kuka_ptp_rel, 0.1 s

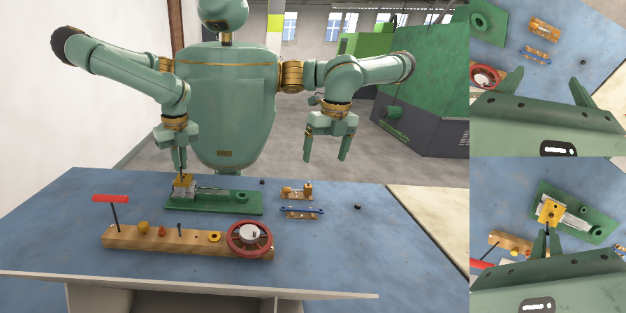R joints 119 29 -114 118 -102 82 -158, 393 -101 141, 0 1 -100, -61 79 0, 9. L joints 122 67 -109 124 135 -107 99, 385 299 188, 0 0 -100, -17 99 0, 90. Torso joints 345. Base. Camera 953 88 473, -88 -5 -46, -7 100 2

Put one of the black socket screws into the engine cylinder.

R: PTP_REL {A1 -0.11, A2 -0.04, A3 -0.05, A4 -0.04, A5 -0.09, A6 -0.08, A7 0.05}
R: GRIP(0.0)
